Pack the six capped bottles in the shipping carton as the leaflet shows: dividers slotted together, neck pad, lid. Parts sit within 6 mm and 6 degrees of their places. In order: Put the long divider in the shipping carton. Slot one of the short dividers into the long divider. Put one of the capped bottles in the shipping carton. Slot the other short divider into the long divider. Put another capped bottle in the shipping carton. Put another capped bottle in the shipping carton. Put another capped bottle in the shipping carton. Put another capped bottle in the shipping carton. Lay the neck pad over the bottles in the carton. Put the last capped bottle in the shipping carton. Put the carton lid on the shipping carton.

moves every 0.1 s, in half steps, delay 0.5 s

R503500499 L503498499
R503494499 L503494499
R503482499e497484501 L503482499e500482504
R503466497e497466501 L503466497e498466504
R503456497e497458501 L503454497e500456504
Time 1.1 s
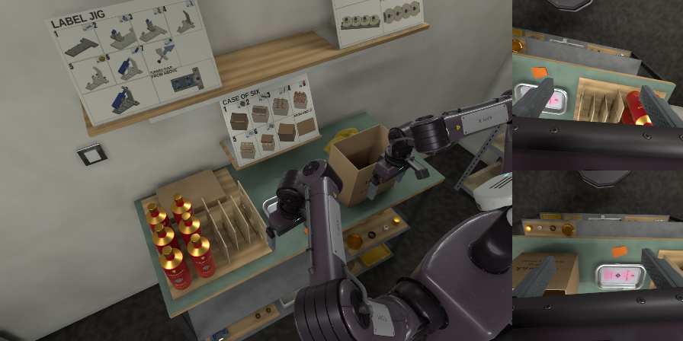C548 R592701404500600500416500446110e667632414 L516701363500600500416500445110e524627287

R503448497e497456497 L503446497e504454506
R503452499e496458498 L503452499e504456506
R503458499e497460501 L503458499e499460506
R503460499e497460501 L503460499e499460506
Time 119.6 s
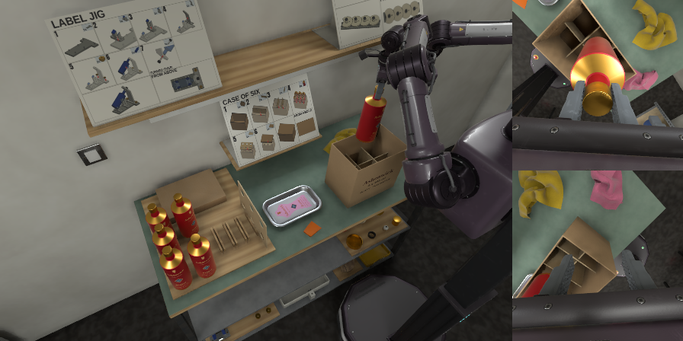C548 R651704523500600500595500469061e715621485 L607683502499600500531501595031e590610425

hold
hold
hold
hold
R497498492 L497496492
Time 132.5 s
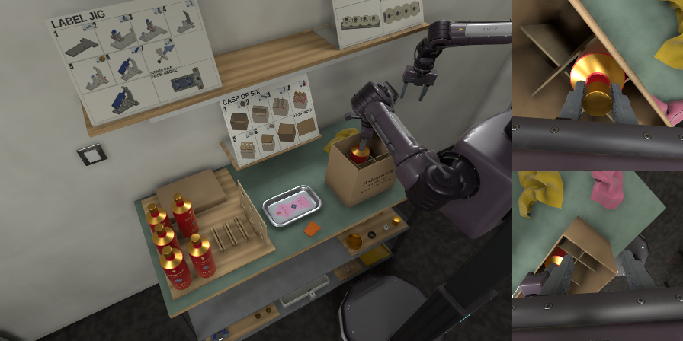C548 R651704522500600500595500469061e715620485 L606751502500600500531500595037e579645441

L497494497
L497488497
L500480496
L501472494
L501464494
L498456495501500498503
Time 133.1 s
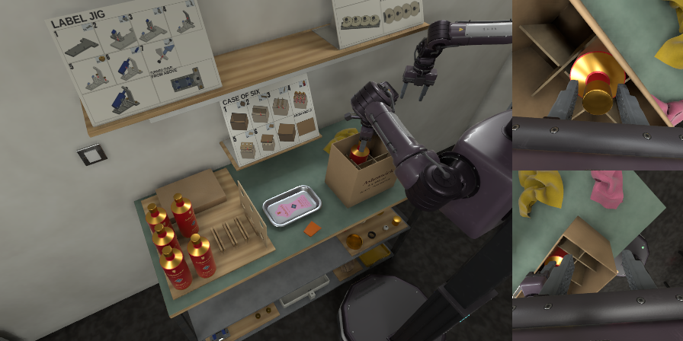C548 R651704522500600500595500469061e715620485 L606751502500600500531500595048e579645441

L495452491
L493450486500500500506
L488454477
L485456470500500500503
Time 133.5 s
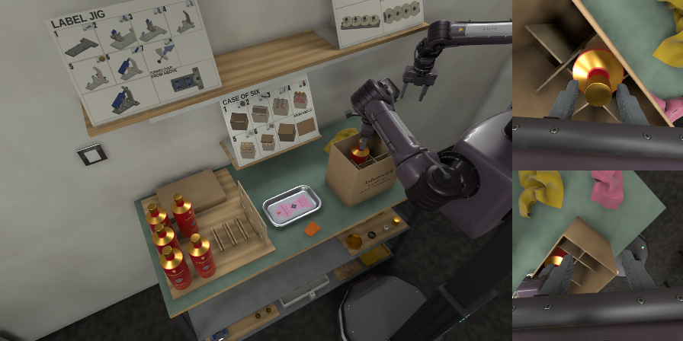C548 R651704522500600500595500469061e715620485 L606745502500600500531500595048e578642439

L481460457
L475464446500500500503e465468465
L472466438
L471466436
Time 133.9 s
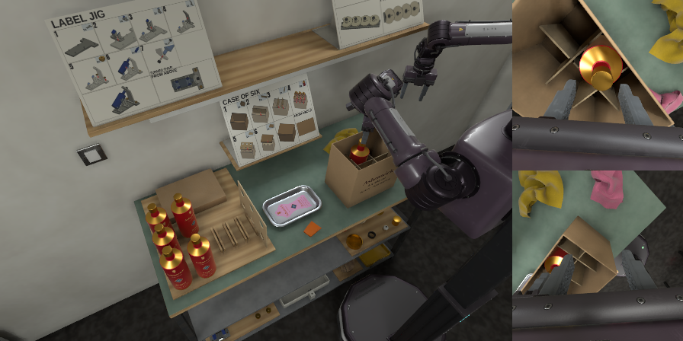C548 R651704522500600500595500469061e715620485 L605735500500600500531500595054e574635436

L471470440
L471476444
L476480453
L483484463
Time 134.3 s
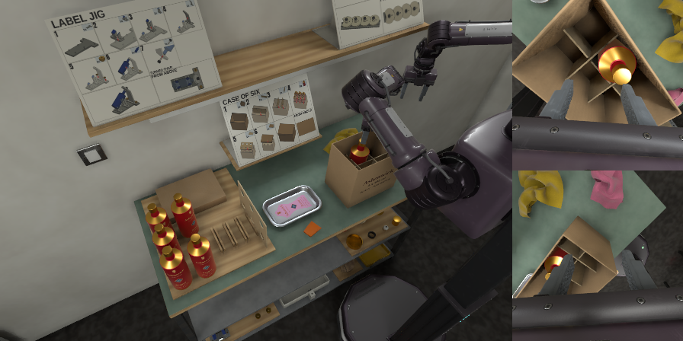C548 R651704522500600500595500469061e715620485 L601727491500600501531499595061e568629430

L489488474
L494492482
L498496490
hold
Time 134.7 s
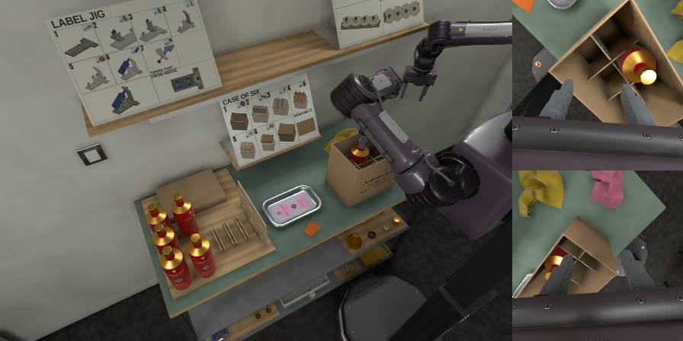C548 R650704522500600500595500469061e715620485 L595721478500600501531499595061e558624419

hold
L500500496500500500488
hold
L499498497
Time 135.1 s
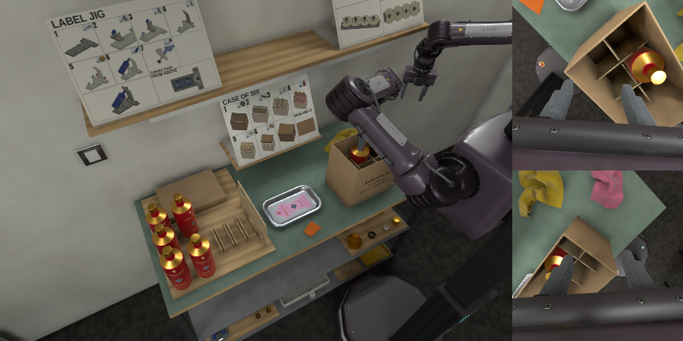C548 R650704522500600500595500469061e715620485 L592719474500600501531499595061e554623414

hold
hold
hold
hold
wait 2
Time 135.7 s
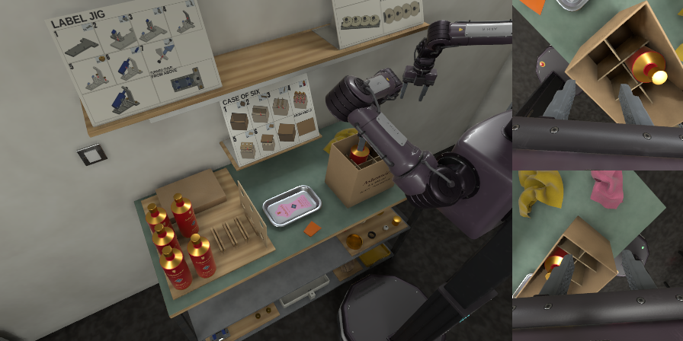C548 R650704522500600500595500469061e715620485 L592719473500600500531500595049e554623414

hold
L502500496
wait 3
B500501500
B500504500
B500509500
B500514500
B500519500
B500524500
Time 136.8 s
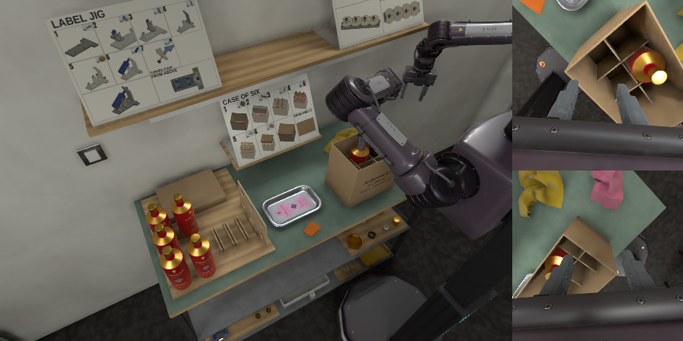C548 R650704522500600500595500469061e715620485 L593719473500600500531500595049e554623414

B500528500
B500532500
B501536500
B501540500
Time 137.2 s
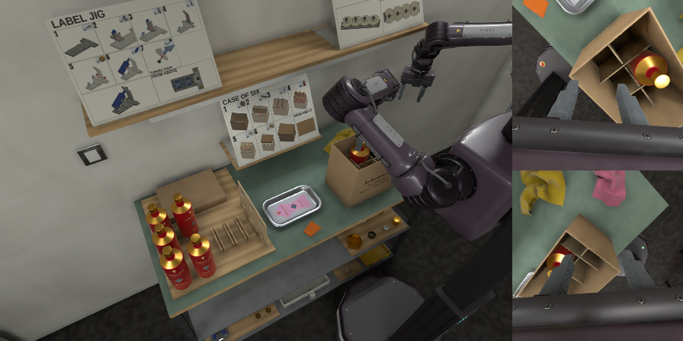C548 R647704520500600500595500469061e711620484 L589719472500600500531500595049e551623412

B500544500
B500548500
B500551501
B500554501
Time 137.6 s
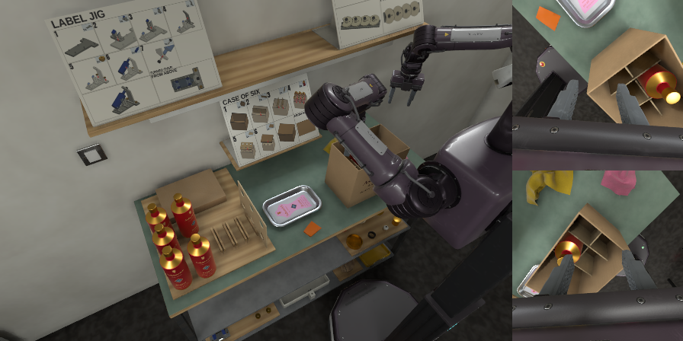C548 R635704514500600500595500469061e700620478 L577719465500600500531500595049e540623406

B501556500
B501559500
B500561500
B500562500
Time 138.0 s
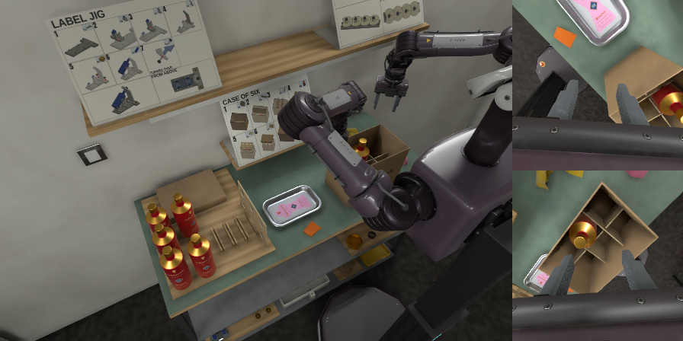C548 R617704505500600500595500469061e683620469 L559719456500600500531500595049e522623398

B501563500
B501566500
B500566500
B500567501
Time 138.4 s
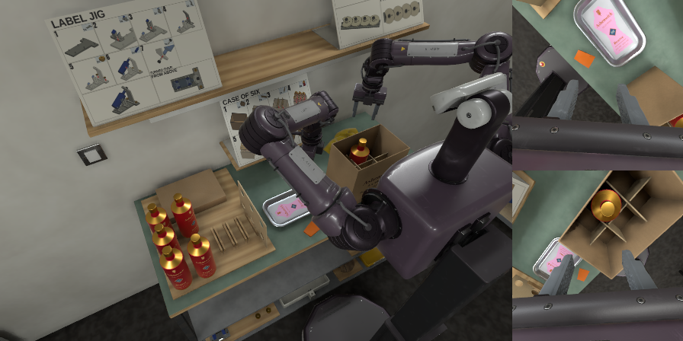C548 R593704493500600500595500469061e660620458 L535719445500600500531500595049e500623386

B500566501
B501566500
B501565500
B500565500
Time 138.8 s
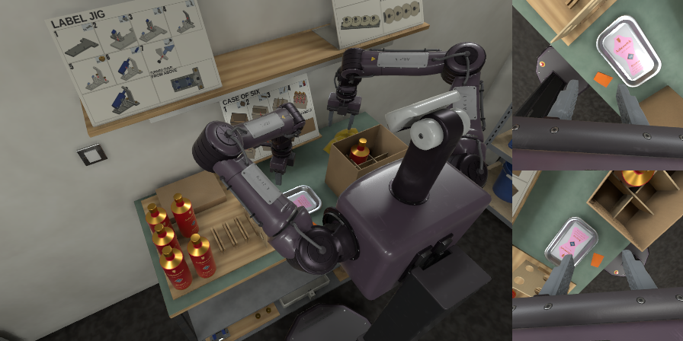C548 R568704480500600500595500469061e635620445 L510719432500600500531500595049e474623374

B500563500
B501562500
B501560500
B500558500
